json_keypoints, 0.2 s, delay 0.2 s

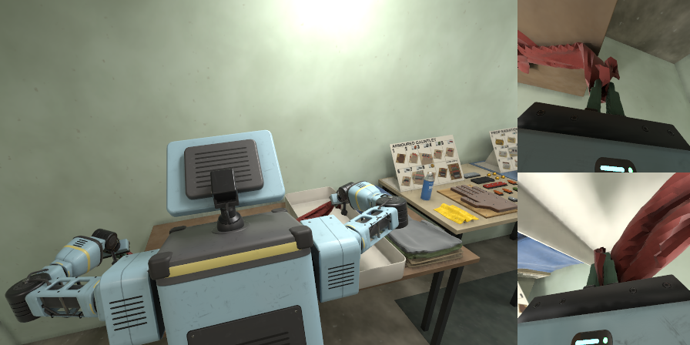R 617 -580 164, 66 -8 -75, 12 99 0, 3. L 549 519 148, 51 7 -86, -13 99 1, 10. Base. Camera -474 -6 906, 91 -13 -40, -19 -98 -9
{"right": {"points": [537.5, -570.5, 253.3, 615.4, -591.3, 163.7, 618.2, -568.6, 163.8]}, "left": {"points": [487.1, 510.6, 250.9, 546.8, 533.9, 148.3, 550.5, 504.3, 148.1]}, "base": [0.0, 0.0, 0.000]}

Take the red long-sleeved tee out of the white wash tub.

{"right": {"points": [540.2, -555.2, 229.6, 606.4, -570.6, 130.0, 607.7, -548.0, 130.0]}, "left": {"points": [452.9, 481.8, 212.1, 493.3, 497.4, 99.5, 494.9, 471.7, 99.4]}, "base": [0.1, 0.0, 0.000]}
